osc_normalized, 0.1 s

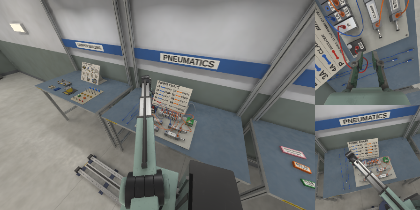R 280 -703 192, -13 8 -99, 53 85 0, 25. Base. Camera -22 88 852, 20 -74 -65, -96 -27 0

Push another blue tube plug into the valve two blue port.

[0.049, -0.081, -0.030, 0.024, 0.068, 0.165, 0.49, 0.000, 0.000, 0.000]
